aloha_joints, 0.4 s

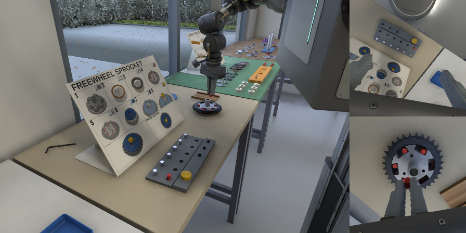R joints 93 69 -119 132 -68 -17 103, 327 -408 983, 0 1 -100, 72 -69 0, 9. L joints 138 7 -87 120 -69 45 -146, 316 16 1345, 0 0 -100, 0 100 0, 110. Torso joints 878. Base. Camera 296 588 1358, 17 -87 -45, -98 -19 0
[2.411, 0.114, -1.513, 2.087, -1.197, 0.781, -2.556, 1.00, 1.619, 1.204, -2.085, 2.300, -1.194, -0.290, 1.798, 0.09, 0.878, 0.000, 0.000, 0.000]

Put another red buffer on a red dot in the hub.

[2.409, 0.114, -1.515, 2.088, -1.197, 0.778, -2.557, 1.00, 1.549, 1.288, -2.120, 2.179, -1.089, -0.319, 1.576, 0.00, 0.878, 0.000, 0.000, 0.000]
